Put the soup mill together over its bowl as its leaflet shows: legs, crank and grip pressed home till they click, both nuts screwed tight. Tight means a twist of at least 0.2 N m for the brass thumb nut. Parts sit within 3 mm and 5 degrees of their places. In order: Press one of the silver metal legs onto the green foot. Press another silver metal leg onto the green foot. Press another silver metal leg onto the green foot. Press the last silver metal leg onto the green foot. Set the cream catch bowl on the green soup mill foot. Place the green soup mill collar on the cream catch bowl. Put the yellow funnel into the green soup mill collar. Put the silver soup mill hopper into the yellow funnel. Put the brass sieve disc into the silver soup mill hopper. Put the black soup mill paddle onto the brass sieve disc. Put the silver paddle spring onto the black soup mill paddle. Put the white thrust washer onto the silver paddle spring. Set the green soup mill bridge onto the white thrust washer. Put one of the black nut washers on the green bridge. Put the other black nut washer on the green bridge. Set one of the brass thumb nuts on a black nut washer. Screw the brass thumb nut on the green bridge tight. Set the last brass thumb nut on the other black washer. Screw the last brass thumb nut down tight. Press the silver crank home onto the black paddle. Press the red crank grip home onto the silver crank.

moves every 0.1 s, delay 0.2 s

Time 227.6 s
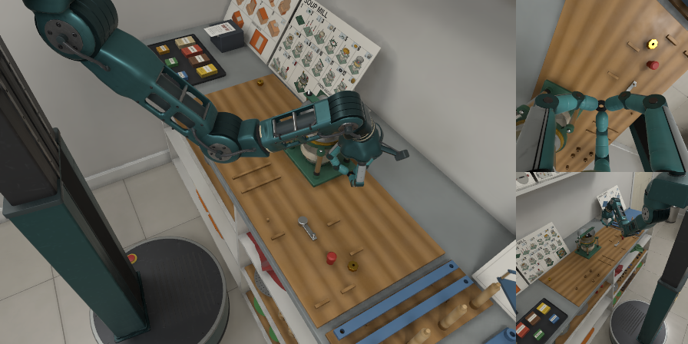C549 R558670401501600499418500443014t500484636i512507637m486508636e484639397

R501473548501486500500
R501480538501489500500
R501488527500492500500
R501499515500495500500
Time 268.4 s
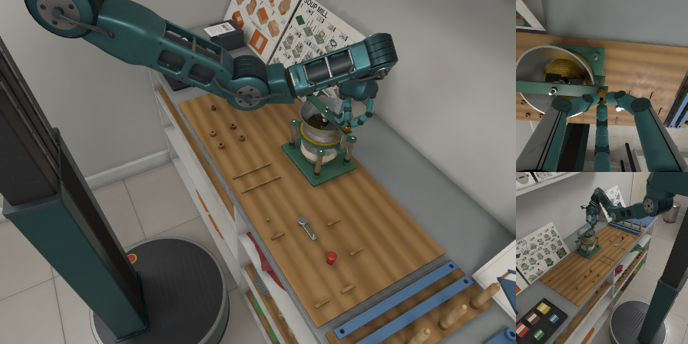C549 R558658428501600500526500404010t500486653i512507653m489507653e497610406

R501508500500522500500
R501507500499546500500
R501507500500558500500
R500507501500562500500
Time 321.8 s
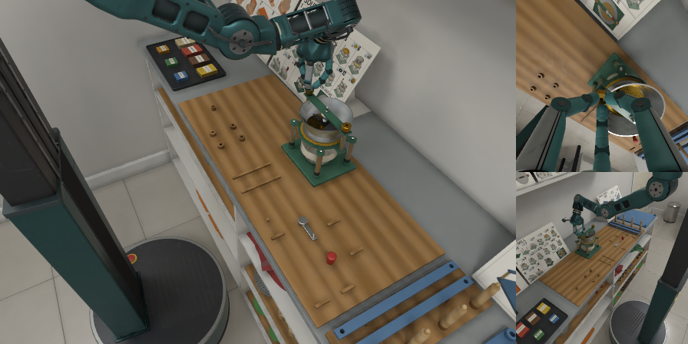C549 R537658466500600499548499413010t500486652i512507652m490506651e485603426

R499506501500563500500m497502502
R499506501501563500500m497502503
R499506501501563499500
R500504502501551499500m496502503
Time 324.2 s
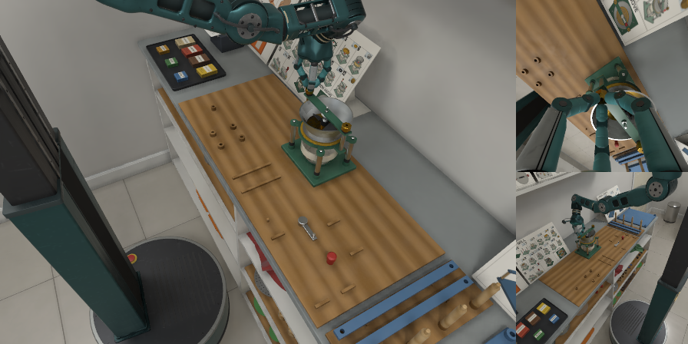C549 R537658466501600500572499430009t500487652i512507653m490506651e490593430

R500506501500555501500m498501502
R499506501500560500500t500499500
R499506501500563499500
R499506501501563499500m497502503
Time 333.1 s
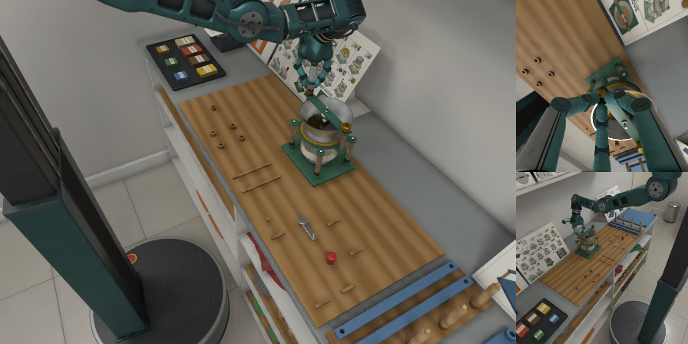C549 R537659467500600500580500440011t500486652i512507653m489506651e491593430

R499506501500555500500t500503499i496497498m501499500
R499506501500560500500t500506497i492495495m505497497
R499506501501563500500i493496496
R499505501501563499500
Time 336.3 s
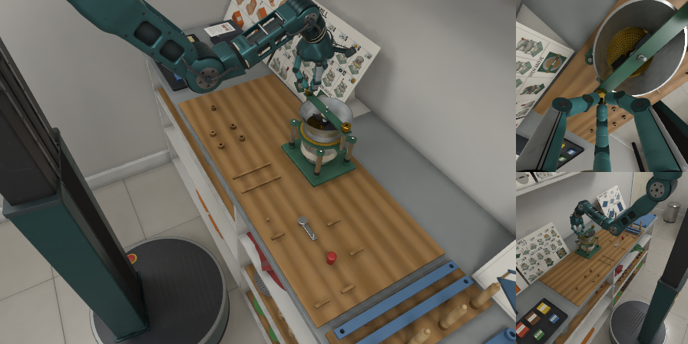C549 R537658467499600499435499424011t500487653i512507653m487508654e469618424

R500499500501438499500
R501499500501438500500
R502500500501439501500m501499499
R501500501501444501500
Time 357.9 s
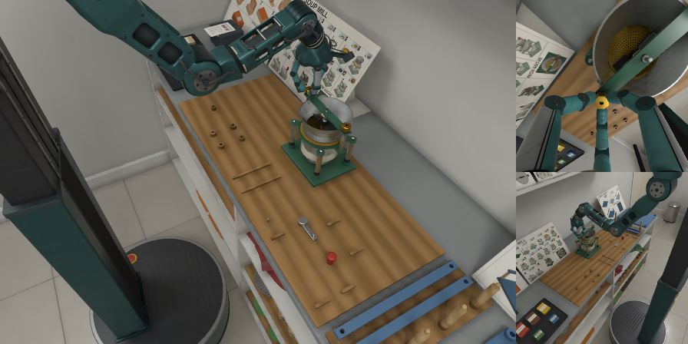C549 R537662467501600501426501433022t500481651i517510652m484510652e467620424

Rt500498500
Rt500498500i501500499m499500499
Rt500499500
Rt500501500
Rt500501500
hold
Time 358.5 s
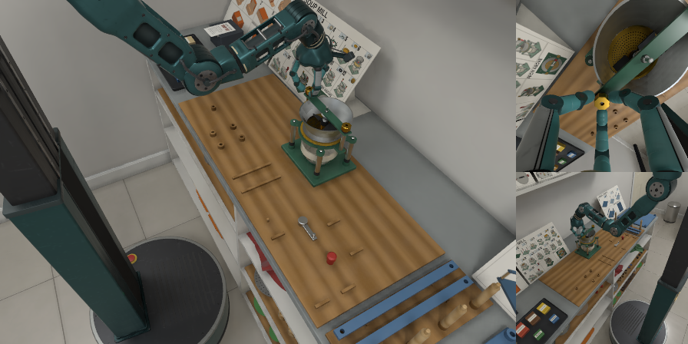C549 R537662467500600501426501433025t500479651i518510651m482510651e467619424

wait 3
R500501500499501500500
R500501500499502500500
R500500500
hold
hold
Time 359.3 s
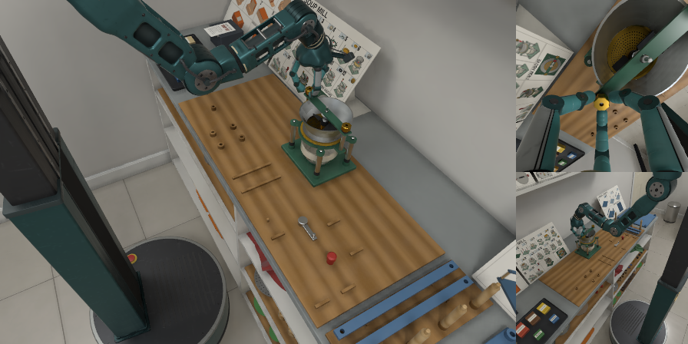C549 R537662467500600500425500434025t500479651i518510651m482510651e467619424

R500492500
R500484500
R500482496500498500500
R499486490500496501500t500498500i502501501m498501501
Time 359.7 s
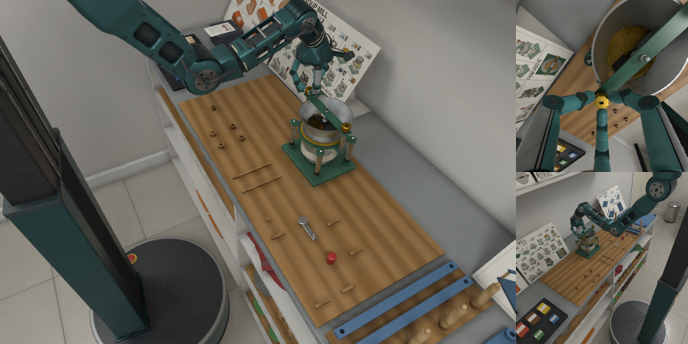C549 R537659467500600500425500434025t500479651i518510651m482510651e467619425

R499494479500493501500t500497501i503502501
R499501467500489500500i503502501m497502501
R497507454500484500500t500498501i502501501m498501501
R497509445500480500500
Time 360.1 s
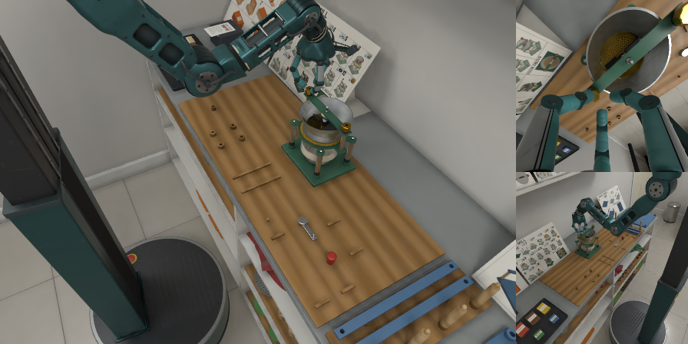C549 R536656456500600500434500425031t500476652i521512652m480512652e467620420

R496512439500479500500
R496515438500478501500
R496520440500478501500
R497524442499479500500
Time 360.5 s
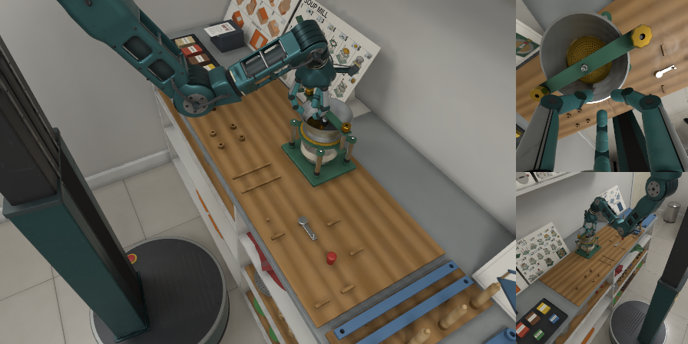C549 R534661434500600500457500410032t500476652i521512652m479512652e465624407

R497530444499481500500
R497535447500481500500
R497537450500482500500
R497537451499483500500
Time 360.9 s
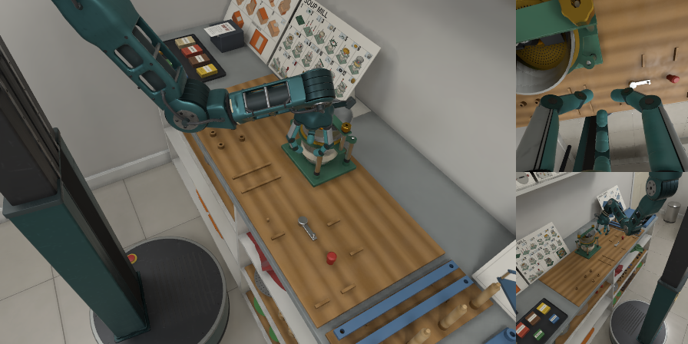C549 R532675407500600501488501401032t500476652i521512652m479512652e465625397

R498533457499484500500
R498527464499487500500
R499519473499490500500
R499513482500493500500
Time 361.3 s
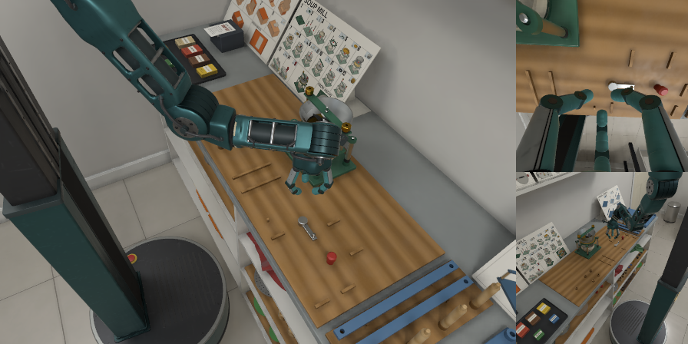C549 R531688390500600500509500400032t500476652i521512652m479512652e469621389

R499507492
R500502497
R500500500499500500500
hold
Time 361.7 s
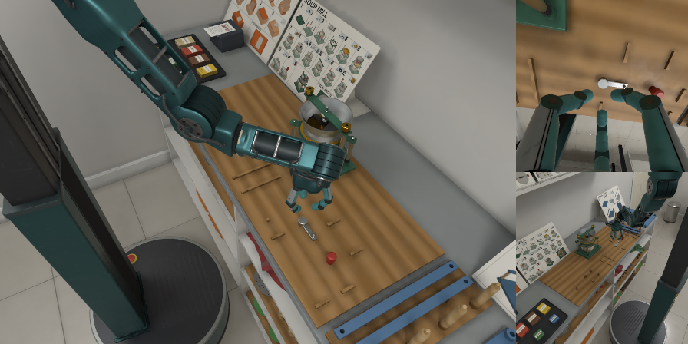C549 R531691387500600501514501401032t500476652i521512652m479512652e471619387

R500501501
R500505500e499506500
R500513500e499514500
R500519500e499520500
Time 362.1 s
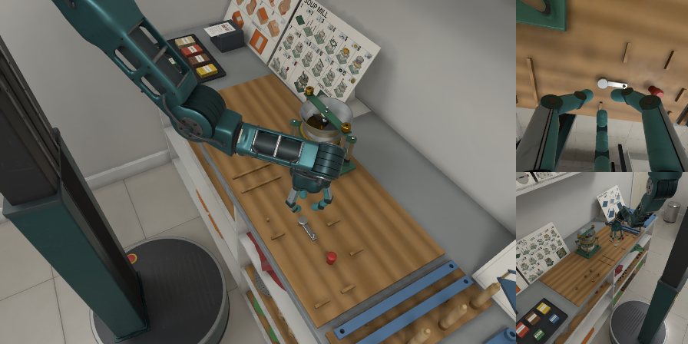C549 R531692387500600500514500401032t500476652i521512652m479512652e471620387

R500519500e500520500
R500513500e500515500
R500506500
hold
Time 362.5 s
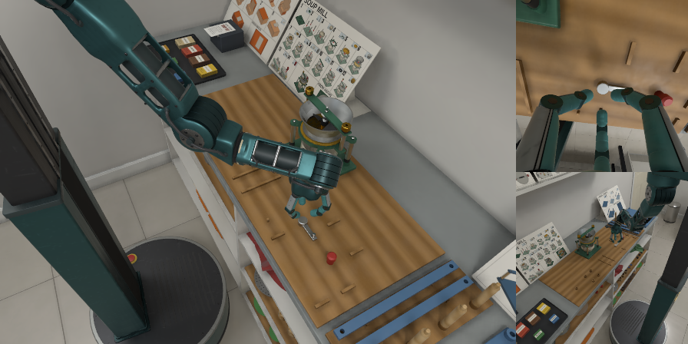C549 R531699387500600500514500401032t500476652i521512652m479512652e471627387

hold
hold
hold
R500508499500498500500t500496500i503502500m497502500
R500516498500495499500
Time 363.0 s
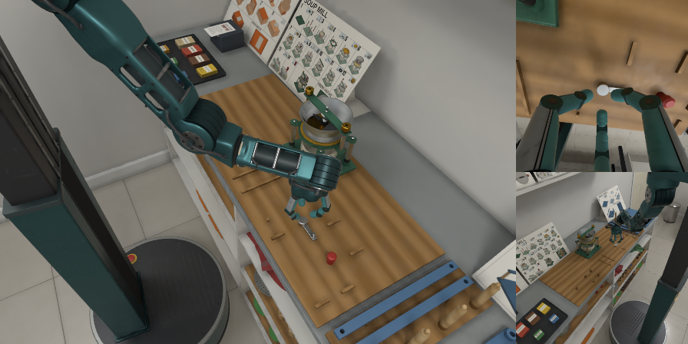C549 R531699387500600500514500401032t500476652i521512652m479512652e471628387

R500521499
R501520500
R501517500
R501512500
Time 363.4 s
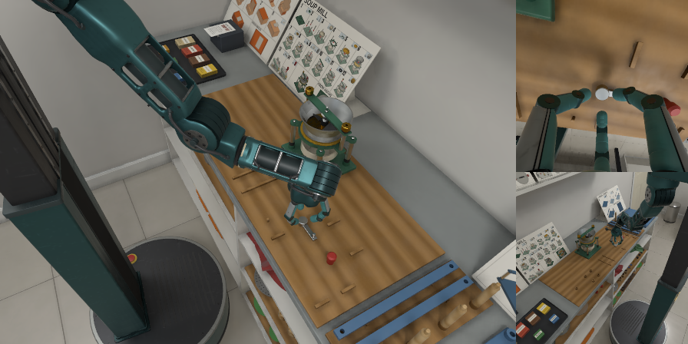C549 R531706386500600500518500402039t500472652i524514652m476514652e475625386

R500507500
hold
hold
R499500500
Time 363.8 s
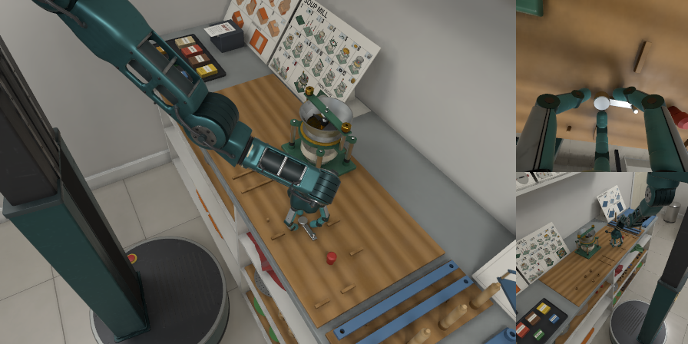C549 R531711386500600500518500402040t500472652i524514652m476514652e478622385

hold
Rt500503500i498499500m502499500
Rt500508500i493496500m507496500
Rt500512500i490494500m510494500
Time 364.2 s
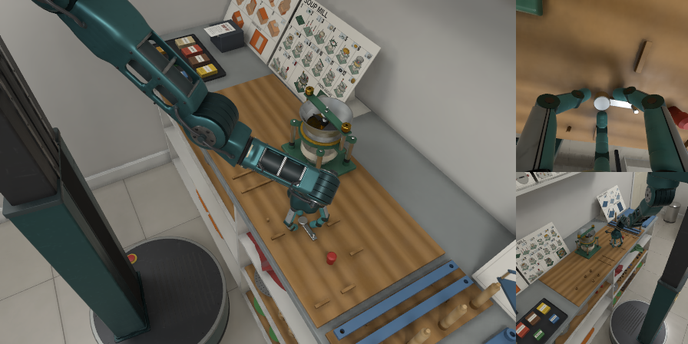C549 R531711386501600500518500402039t500472652i524514652m476514652e478622385

Rt500509500i492496500m507496500
Rt500504498i494496497m506496497
Rt500509494i487492491m513492491
Rt500515491i479488486m521488486
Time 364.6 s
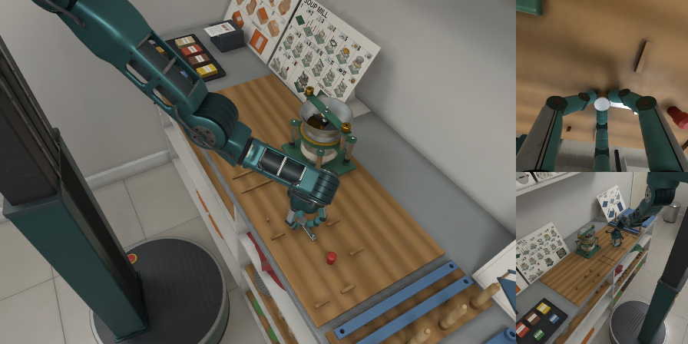C549 R531711386501600500518500402022t500481653i517510653m483510653e478622385

Rt500515491
Rt500515492
Rt500515492i480488487m520488487
Rt500516492m521488487
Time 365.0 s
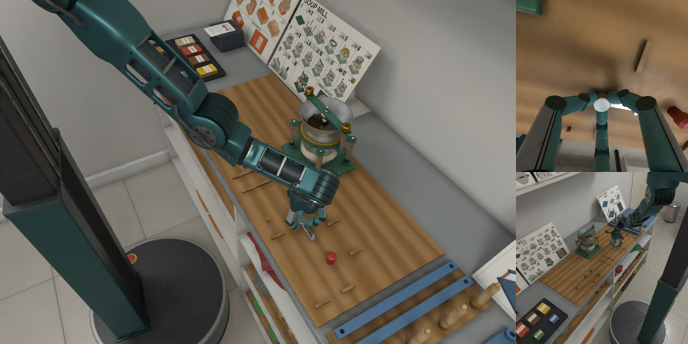C549 R531711386500600500518500402019t500482651i516509651m484509651e478622385

Ri479488486m521487486
Rm522487486
R500498500t500517491
R500490500
R501479503
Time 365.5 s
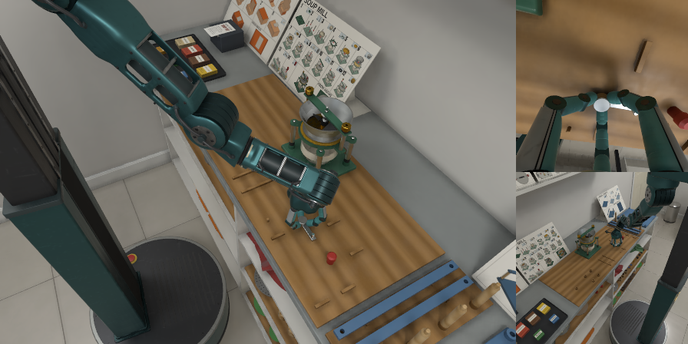C549 R531711386500600500518500402019t500482651i515509651m485509651e477622385

R503470512
R505463522
R508456532500499501500
R511452539
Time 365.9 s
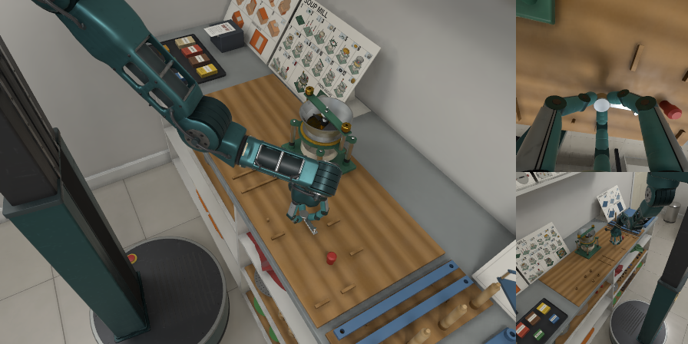C549 R532701389501600500518500402019t500483651i515509651m485509651e472627389

R512450543
R512449543499500500500
R512450545
R512453546
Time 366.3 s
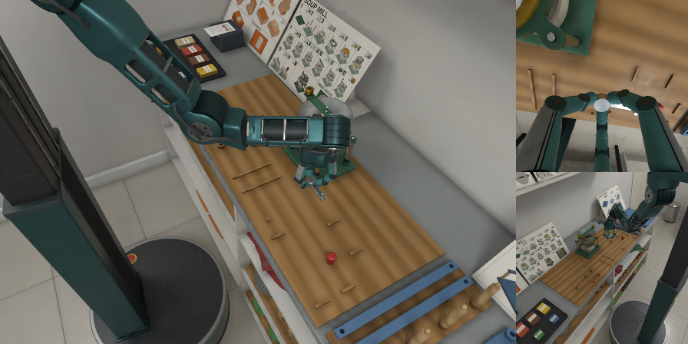C549 R537678408500600499519499402019t500483651i515509651m485509651e475626396

R513457550500499500500
R515462553
R515469553
R513475548500500500500
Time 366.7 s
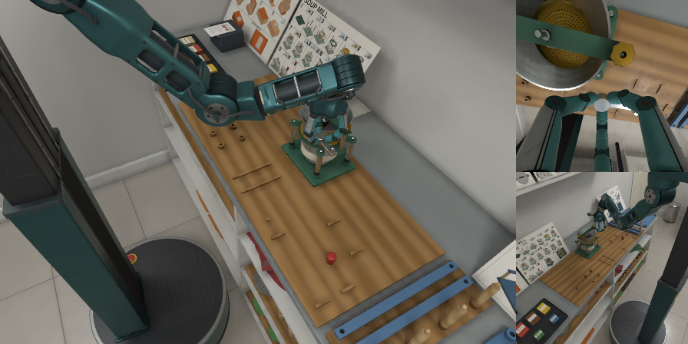C549 R543659429500600498520498402019t500483651i515509651m485509651e483619406

R510482538
R507489527i479487486m521486485
R504501515500500499500m521486485
R502509506m521486485
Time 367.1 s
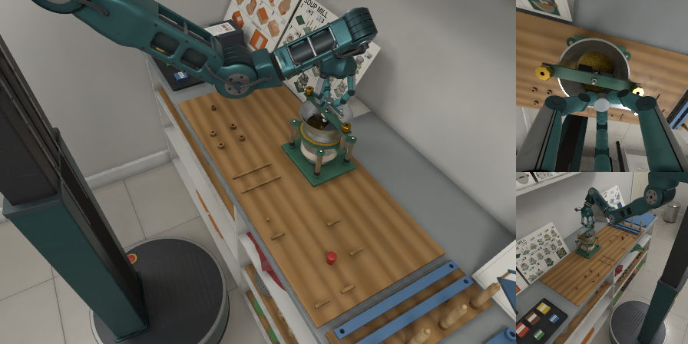C549 R548652446500600498520498402019t500482651i515509651m485509651e489611415

R500509500m521486486
Rm521486486
Rm521486486
Rm521486486
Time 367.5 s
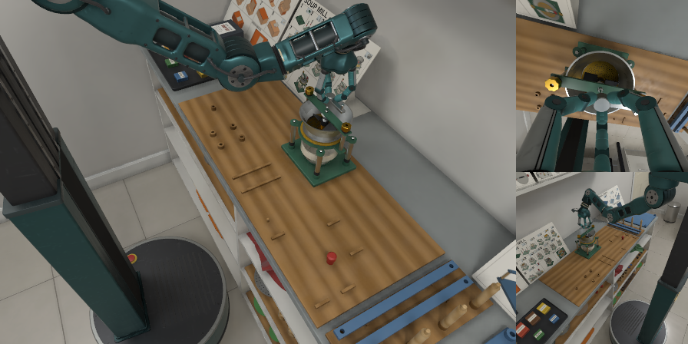C549 R548654447501600498520498402019t500482651i515509651m485509651e489611416

R500501500m521486486
R499507500500499500500m521486486
R498513501m521486486
R498514501499499501500i479487486m521486486
R499511500i479487486m521486486
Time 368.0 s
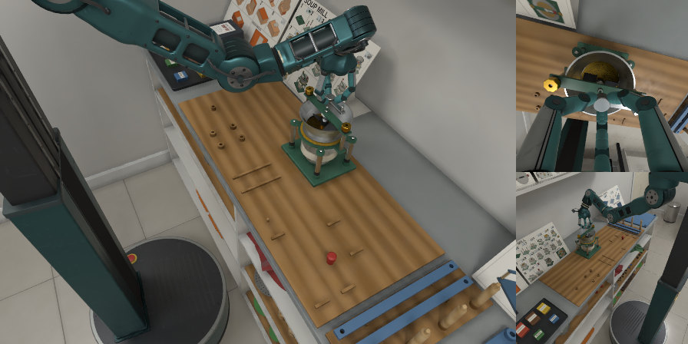C549 R548657447501600498520498402019t500482651i515509651m485509651e488612416

R500509500500500500500i479487486m521486486
R499509500i479487486m521486486
R499509500i479487486m521486486
R500509500i479487486m521486486
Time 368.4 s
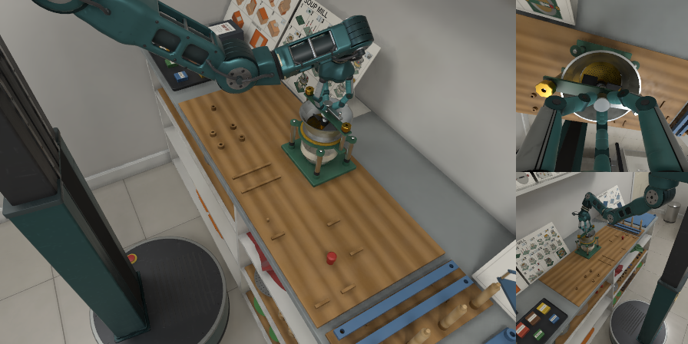C549 R548662447500600497521497402019t500482651i515509651m485509651e488612416

Ri479487487m521486486
Ri480487487m521486486
R499502500i480487487m521486486
R500500500i480487487m521485486
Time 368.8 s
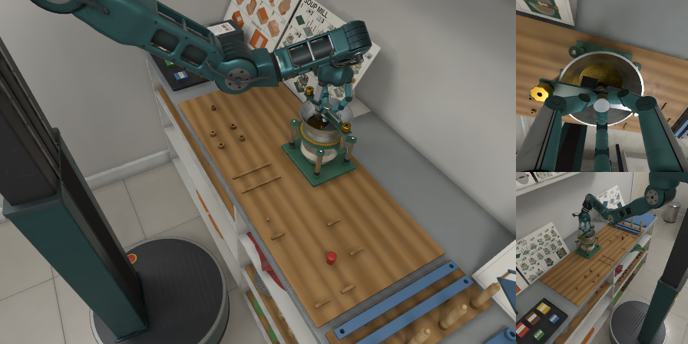C549 R548663447501600498521497402019t500483651i515509650m485509651e487612416

R500499500i480487487m521485486
Ri480487487m521485486
Ri480487487m521485486
Ri480487487m521485486
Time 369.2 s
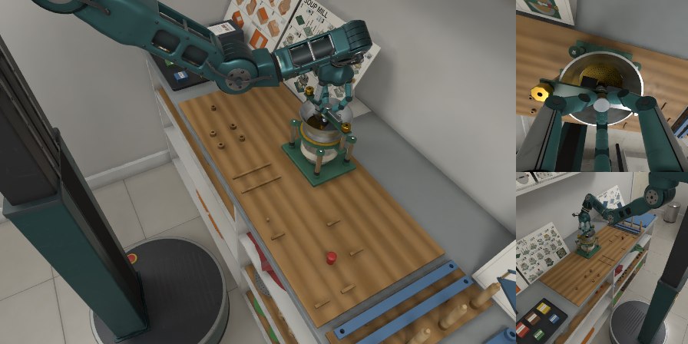C549 R548663447500600497521497402019t500482651i515509651m485509651e487612416

Ri480487487m521485486
Rt500513494i484490491m516488490
Rt500504498i494496497m506496497
Rt500499500i501500500m499500500
Rt500499500
Rt500498500i501501500m499501500
Rt500498500i501501500m499501500
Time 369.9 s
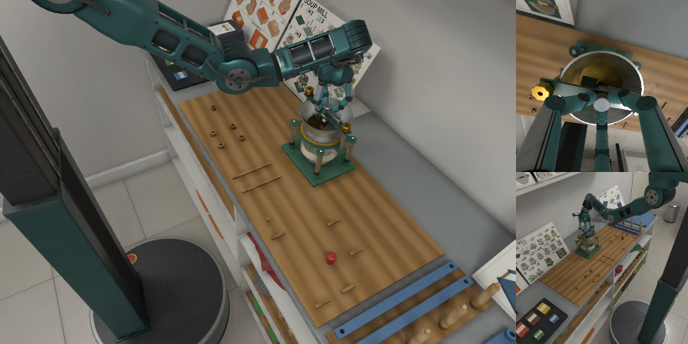C549 R548662447500600497521497402024t500480651i518510651m482510651e487612416

Rt500496500i503502500m497502500
Rt500498500
Rt500498500
Rt500498501i502501501m497502501
Rt500497501i503502501
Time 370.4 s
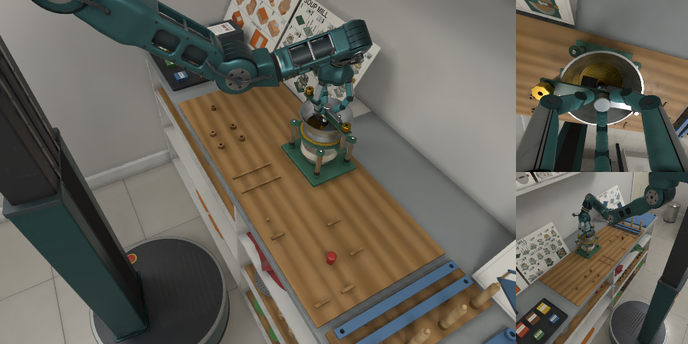C549 R548662447500600497521497402032t500476652i521512652m479512652e487612416

Rt500497501
Rm498501500
hold
Rt500499500
R500499500
R500492500
R500484499
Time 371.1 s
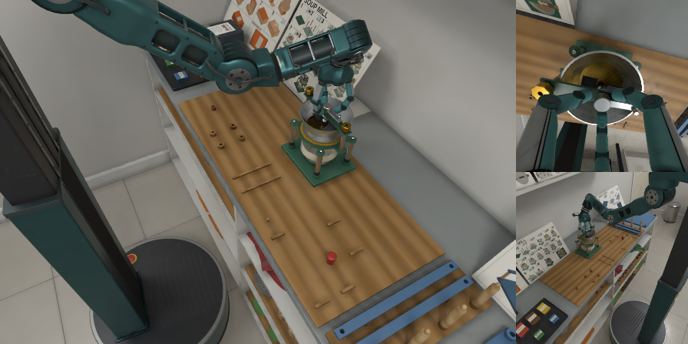C549 R548662447500600497521497402037t500473652i523513652m476514652e487612416

R500481494500503500500
R500485486500507500500
R500493475500513500500
R500500466501519500500
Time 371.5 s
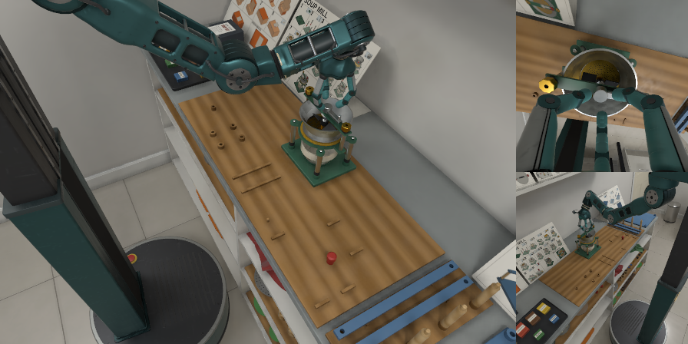C549 R548656445500600497516497401037t500473652i523513652m476514652e487613415

R500505456501524500500
R500509450500526500500
R500515448500528500500
R500519448500528500500
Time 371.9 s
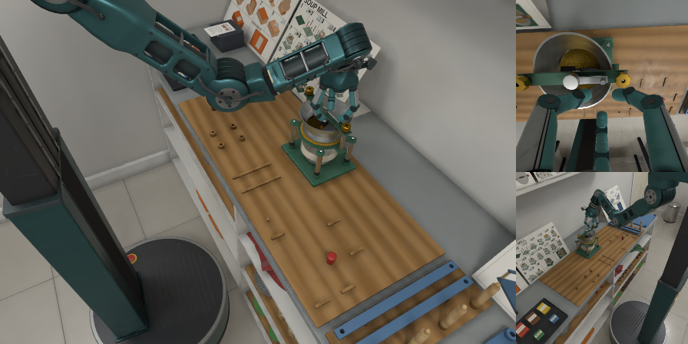C549 R547657427500600498484498401037t500473652i523513652m476514652e482620406

R500524448500528500500
R500529448500528500500
R500532448500528500500
R500533448500528499500
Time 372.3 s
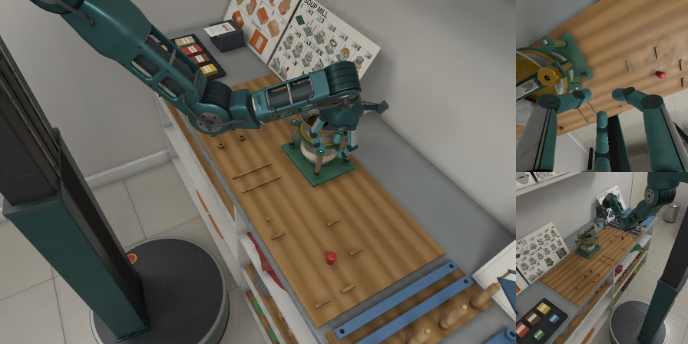C549 R547667405499600500445499417037t500473652i523513652m476514652e475626396

R500534447499528499500
R500535447499528499500
R500535448500528499500
R500533450500527499500
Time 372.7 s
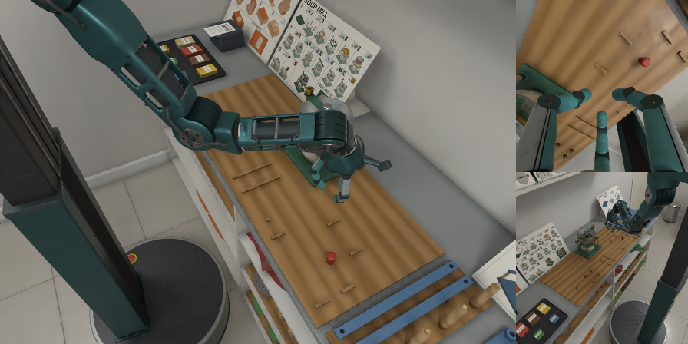C549 R547681383499600500416499446037t500473652i523513652m476514652e469630389

R500529455499524499500
R500525462499521499500
R500519472499516499500
R501512481499510499500
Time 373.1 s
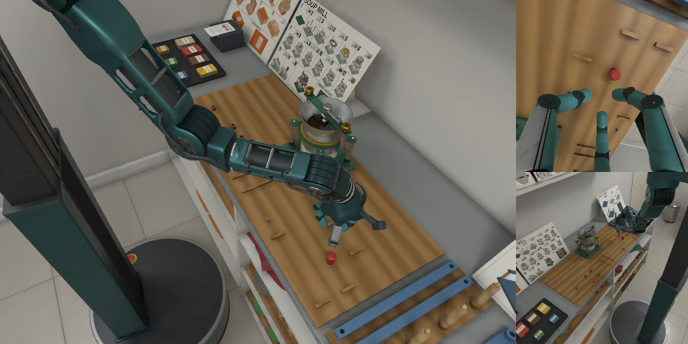C549 R546695362500600501402500482037t500473652i523513652m476514652e468629383

R501505491499505500500
R501501497
hold
hold
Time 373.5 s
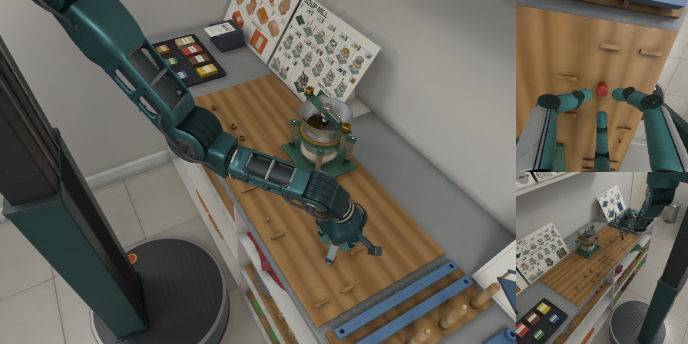C549 R547697358500600500401500489037t500473652i523513652m476514652e469628381

R500507500500499499500
R499515500
R500519500
R500518500499500500500
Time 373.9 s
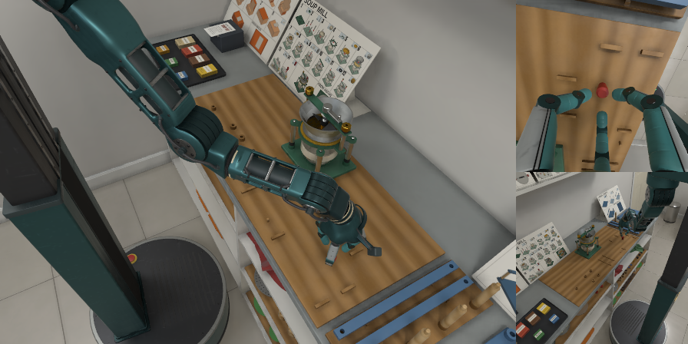C549 R547701358500600500401501488037t500473652i523513652m476514652e470627381

R500515500
R500511500
R500506500
hold
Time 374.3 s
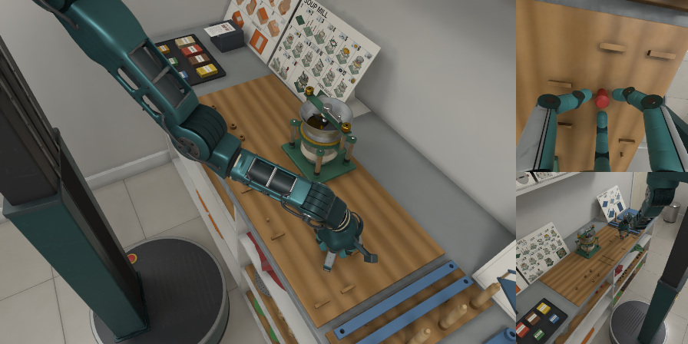C549 R547707358500600500401500488037t500473652i523513652m476514652e472625380

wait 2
Rt500502500i498499500m502499500
Rt500508500i493496500m506496500
Rt500511500i490494500m510495500
Rt500510500i491495500m510494500
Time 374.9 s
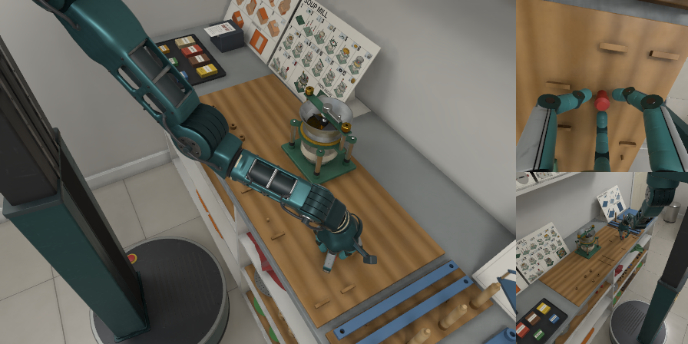C549 R547708358500600500401500488035t500474652i522513652m477513652e472625380

Rt500505498i494496497m506496497
Rt500510494i486492491m513493492
Rt500516491i479488486m520489487
hold
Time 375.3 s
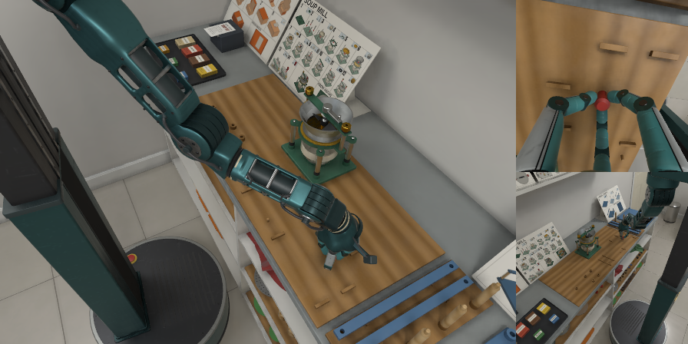C549 R547708358500600499401500488019t500482652i515509652m485509652e472625380

Rt500516492m519489488
hold
Ri480488487
R500498500
R500490501
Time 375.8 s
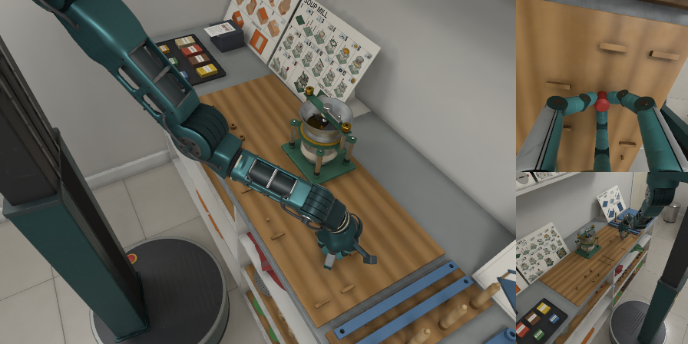C549 R547708358500600500401500488017t500483651i515508651m485509651e472625380

R500481503500499500500
R501474513500496500500
R502470525500493500500
R503466538500489500500t500518490i478487485m521487486
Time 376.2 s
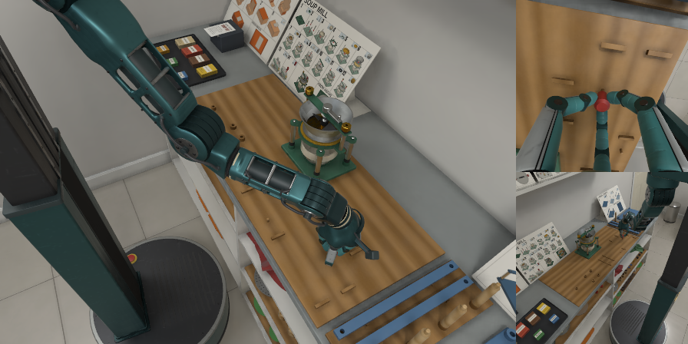C549 R547701360501600499401501486017t500483651i515508651m485509651e469628382

R504462546500486500500i477486484m523487485
R504460551500485501500i477486484
R504460553501485501500i477486484
R505459554501485501500i477486484
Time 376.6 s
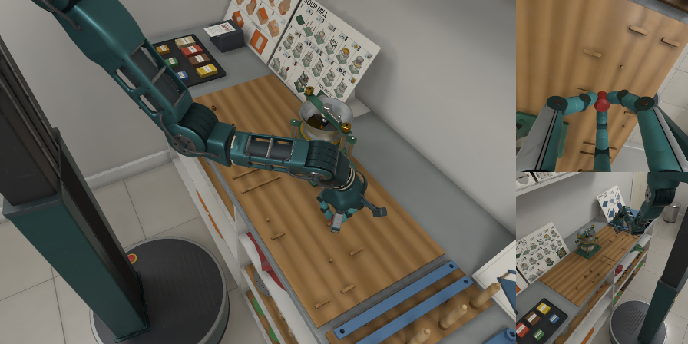C549 R549683381501600499406501465017t500483651i515508651m485508651e467631389

R505459554501484501500
R505459554500484500500
R505459555500484500500
R505460555501485501500
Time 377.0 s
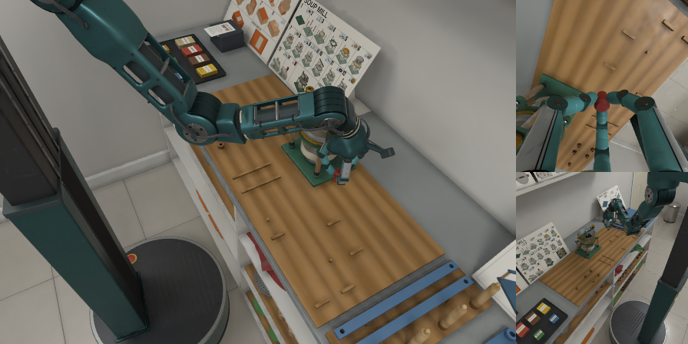C549 R551668401501600499415501447017t500483651i515508651m485508651e472628397

R505461553501485501500
R505464550501486500500
R504470545500487500500
R503478536500489500500
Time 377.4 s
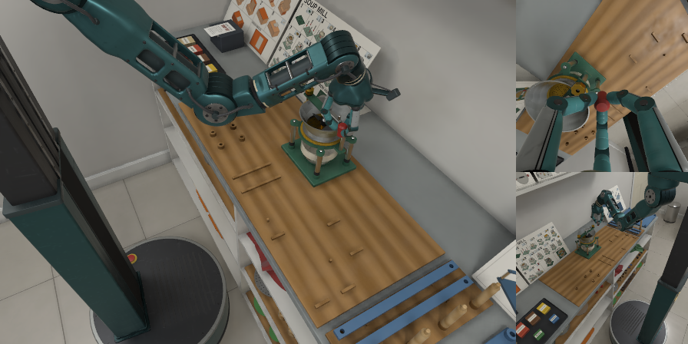C549 R553650426501600500430501428017t500483651i515508651m485508651e480622406

R502488526501492500500
R501500514501496501500
R500509506
R500508501t500519490i477485485
